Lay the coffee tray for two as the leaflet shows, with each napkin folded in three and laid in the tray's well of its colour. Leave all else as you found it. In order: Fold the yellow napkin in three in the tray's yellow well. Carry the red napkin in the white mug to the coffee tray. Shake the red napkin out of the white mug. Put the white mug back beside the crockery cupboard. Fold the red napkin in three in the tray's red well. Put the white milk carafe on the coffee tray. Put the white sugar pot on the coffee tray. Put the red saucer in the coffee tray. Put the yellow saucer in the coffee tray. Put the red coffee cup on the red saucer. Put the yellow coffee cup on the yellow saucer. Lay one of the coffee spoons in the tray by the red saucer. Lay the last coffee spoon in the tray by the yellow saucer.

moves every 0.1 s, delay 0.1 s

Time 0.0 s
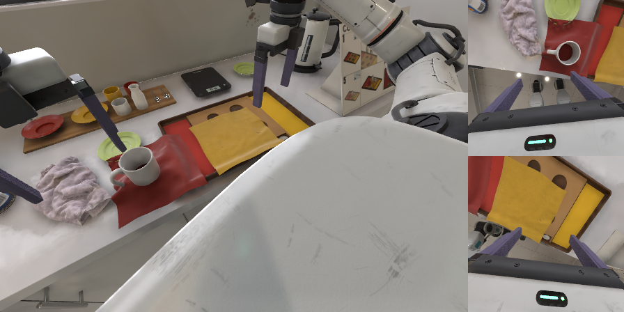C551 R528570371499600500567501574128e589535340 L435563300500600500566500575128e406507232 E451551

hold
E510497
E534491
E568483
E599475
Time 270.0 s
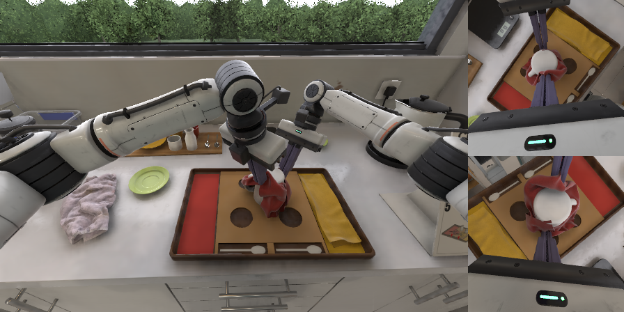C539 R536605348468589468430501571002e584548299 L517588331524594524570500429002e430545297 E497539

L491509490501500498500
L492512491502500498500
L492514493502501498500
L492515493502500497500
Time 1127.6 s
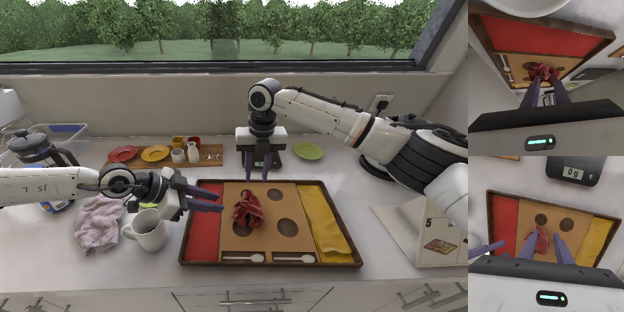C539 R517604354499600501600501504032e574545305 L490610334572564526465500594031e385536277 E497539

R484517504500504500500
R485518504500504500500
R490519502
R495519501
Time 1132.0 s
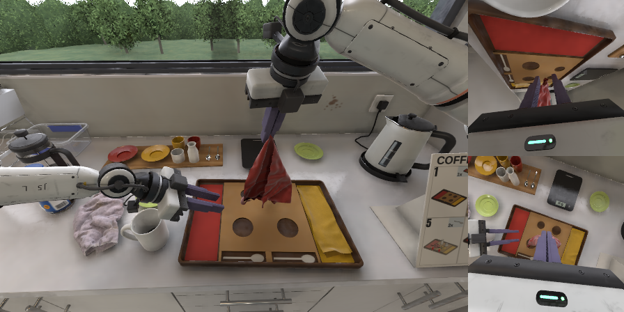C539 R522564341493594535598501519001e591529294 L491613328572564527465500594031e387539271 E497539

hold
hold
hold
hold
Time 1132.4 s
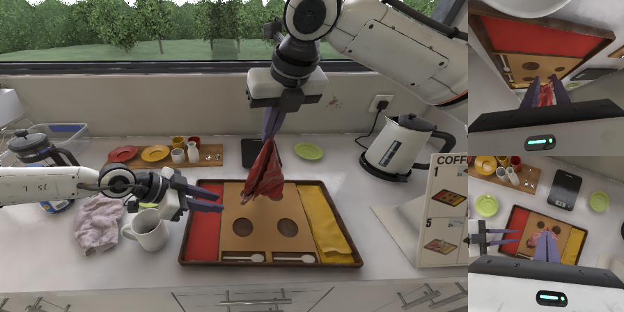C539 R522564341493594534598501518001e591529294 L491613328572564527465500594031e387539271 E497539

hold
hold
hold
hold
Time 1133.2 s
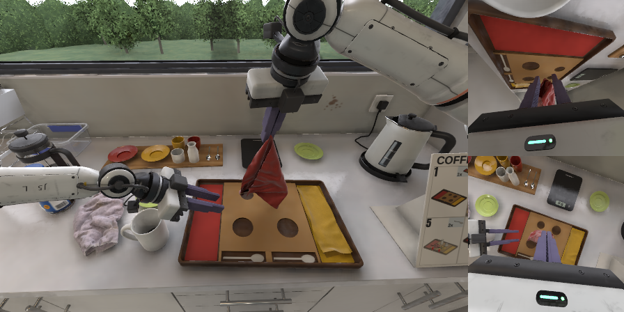C539 R522564341493594534598501519001e591529294 L491613328572564527465500594031e387539271 E497539

hold
hold
hold
hold
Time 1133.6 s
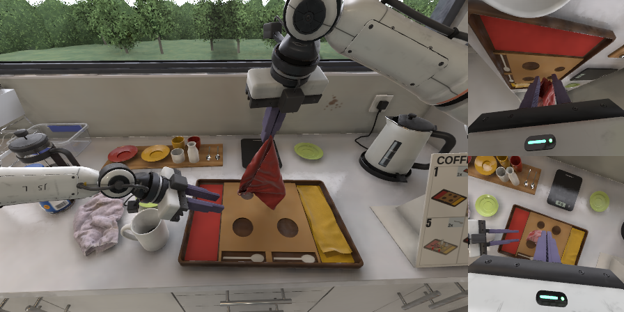C539 R522564341493594534598501519001e591529294 L491613328572564527465500594031e387539271 E497539

hold
hold
hold
hold
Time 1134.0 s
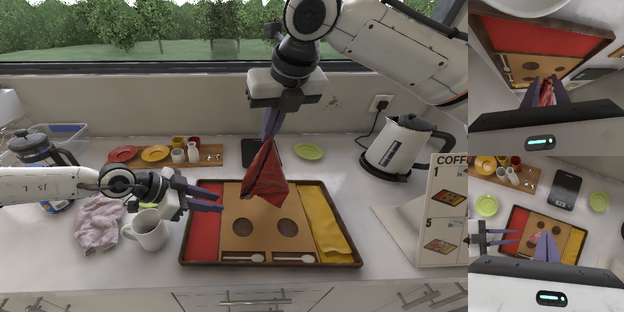C539 R522564341493594534598501519001e591529294 L491613328572564527465500594031e387539271 E497539

hold
hold
hold
hold
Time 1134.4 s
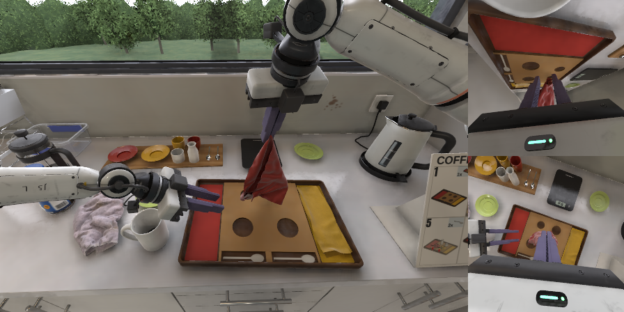C539 R522564341493594534598501519001e591529294 L491613328572564527465500594031e387539271 E497539

hold
hold
hold
hold
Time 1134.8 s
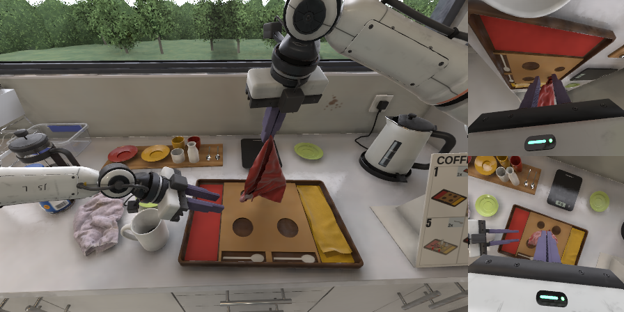C539 R522564341493594534598501519001e591529294 L491613328572564527465500594031e387539271 E497539

hold
hold
hold
hold
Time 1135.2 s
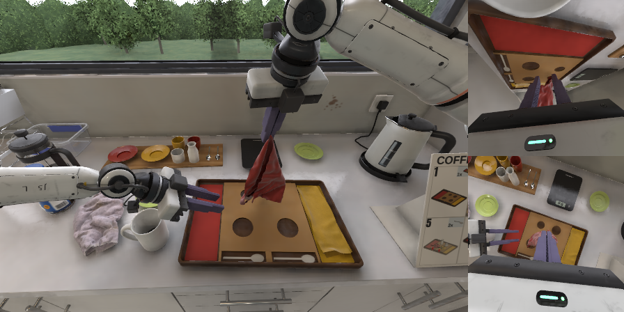C539 R522564341493594534598501518001e591529294 L491613328572564527465500594031e387539271 E497539

hold
hold
hold
hold
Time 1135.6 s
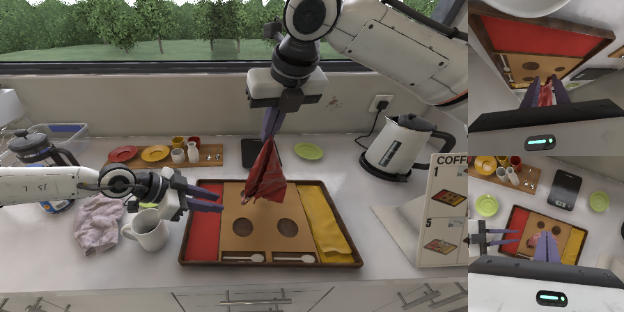C539 R522564341493594534598501519001e591529294 L491613328572564527465500594031e387539271 E497539

hold
hold
hold
hold
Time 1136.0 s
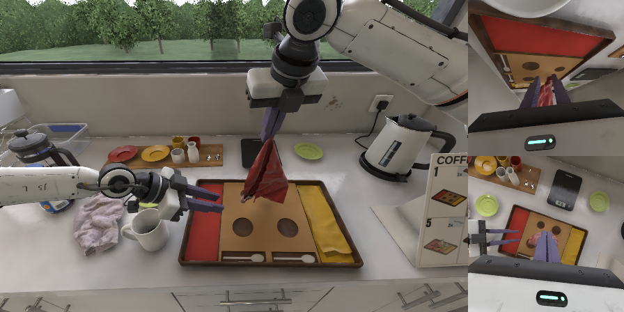C539 R522564341493594534598501519001e591529294 L491613328572564527465500594031e387539271 E497539

hold
hold
hold
hold
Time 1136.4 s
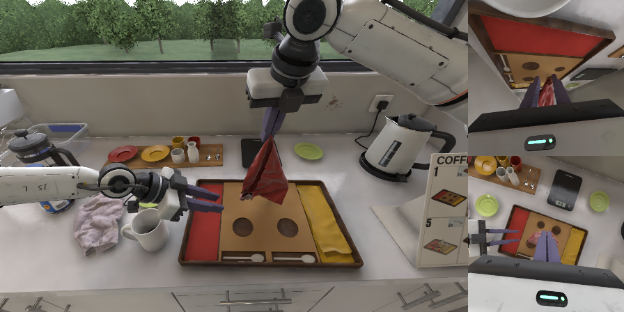C539 R522564341493594534598501519001e591529294 L491613328572564527465500594031e387539271 E497539

hold
hold
hold
hold
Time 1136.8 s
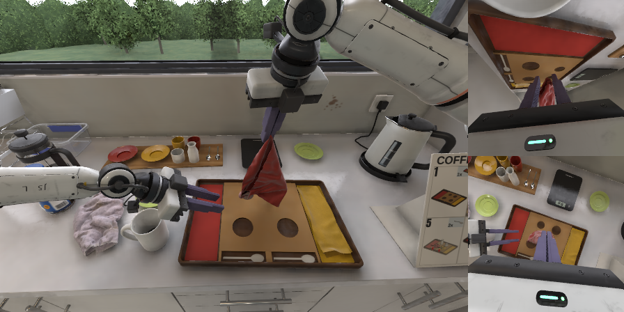C539 R522564341493594534598501519001e591529294 L491613328572564527465500594031e387539271 E497539

hold
hold
hold
hold
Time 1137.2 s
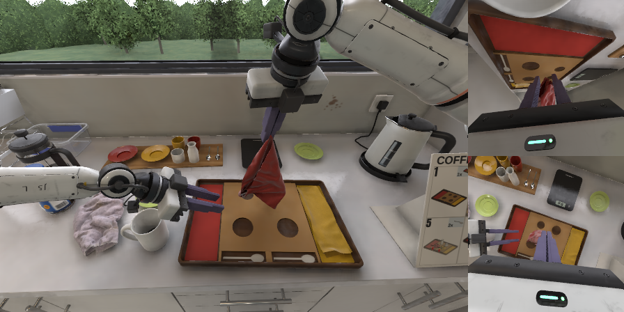C539 R522564341493594534598501519001e591529294 L491613328572564527465500594031e387539271 E497539

hold
hold
hold
hold
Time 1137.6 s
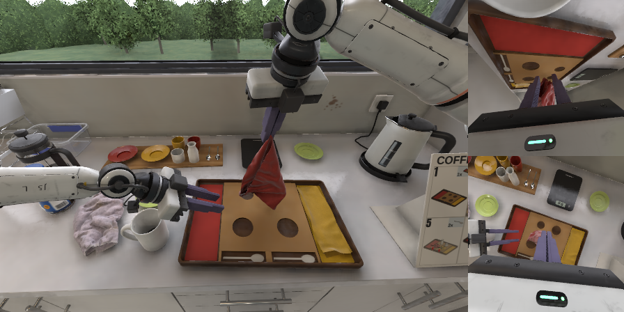C539 R522564341493594534598501519001e591529294 L491613328572564527465500594031e387539271 E497539

hold
hold
hold
hold
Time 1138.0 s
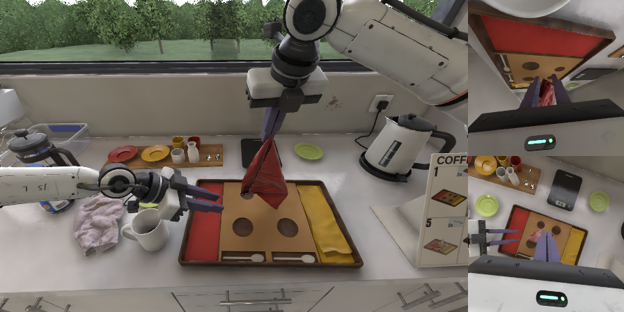C539 R522564341493594534598501519001e591529294 L491613328572564527465500594031e387539271 E497539

hold
hold
hold
hold
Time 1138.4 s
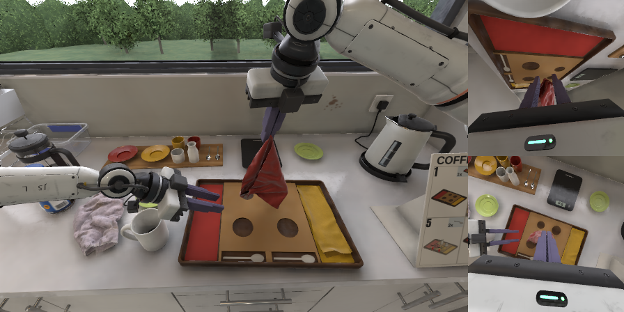C539 R522564341493594534598501519001e591529294 L491613328572564527465500594031e387539271 E497539

hold
hold
hold
hold
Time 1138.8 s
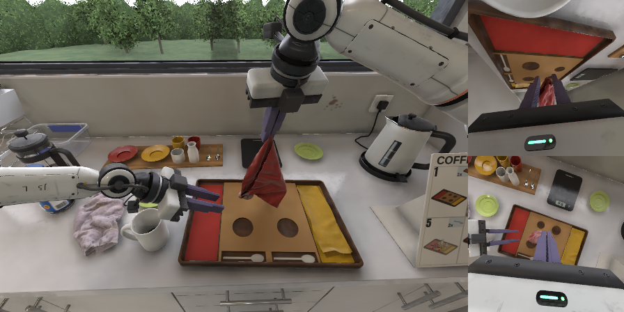C539 R522564341493594534598501519001e591529294 L491613328572564527465500594031e387539271 E497539

hold
hold
hold
hold
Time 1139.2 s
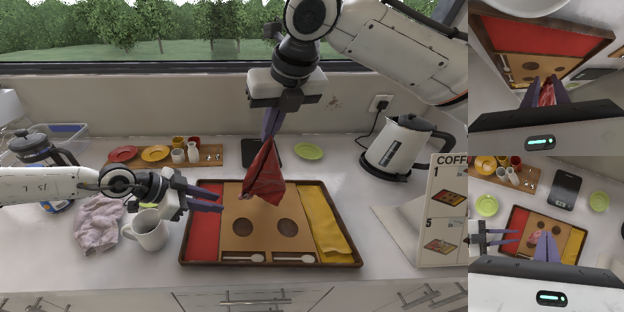C539 R522564341493594534598501519001e591529294 L491613328572564527465500594031e387539271 E497539

hold
hold
hold
hold
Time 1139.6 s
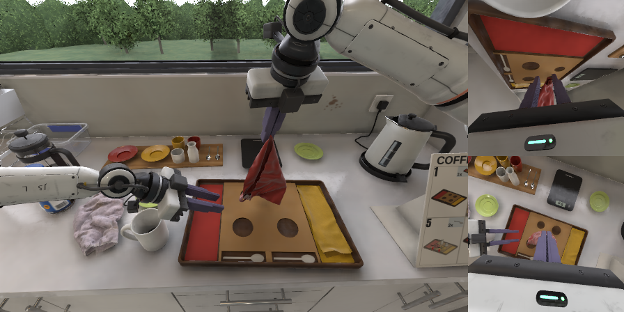C539 R522564341493594534598501519001e591529294 L491613328572564527465500594031e387539271 E497539

hold
hold
hold
hold
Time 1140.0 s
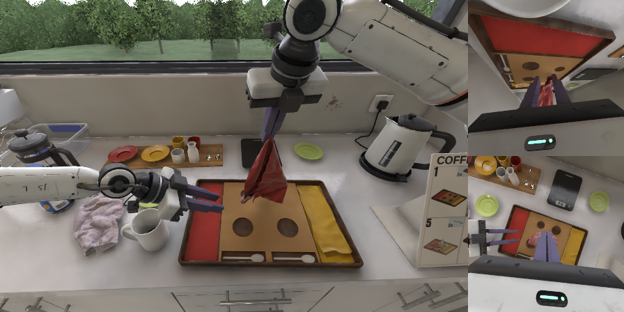C539 R522564341493594534598501519001e591529294 L491613328572564527465500594031e387539271 E497539

hold
hold
hold
hold
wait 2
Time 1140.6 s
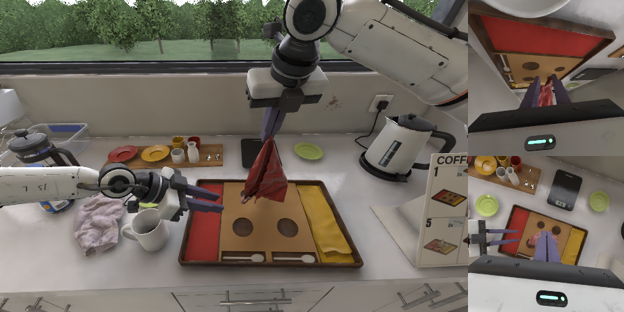C539 R522564341493594534598501519001e591529294 L491613328572564527465500594031e387539271 E497539

hold
hold
hold
hold
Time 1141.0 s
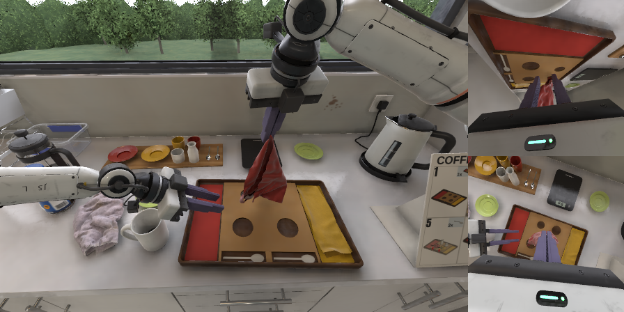C539 R522564341493594534598501519001e591529294 L491613328572564527465500594031e387539271 E497539

hold
hold
hold
hold
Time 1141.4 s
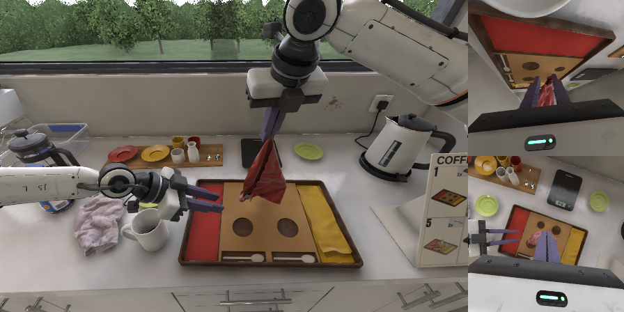C539 R522564341493594534598501519001e591529294 L491613328572564527465500594031e387539271 E497539

hold
hold
hold
hold
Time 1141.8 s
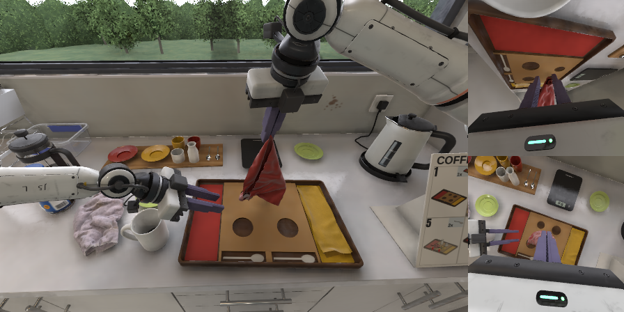C539 R522564341493594534598501519001e591529294 L491613328572564527465500594031e387539271 E497539

hold
hold
hold
hold
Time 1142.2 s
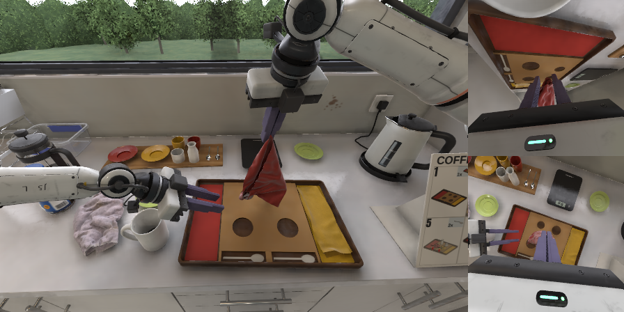C539 R522564341493594534598501519001e591529294 L491613328572564527465500594031e387539271 E497539

hold
hold
hold
hold
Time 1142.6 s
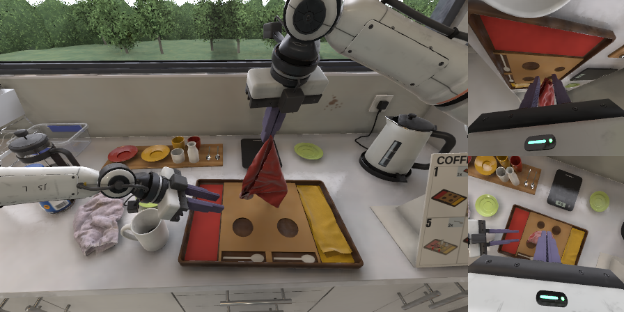C539 R522564341493594534598501519001e591529294 L491613328572564527465500594031e387539271 E497539

hold
hold
hold
hold
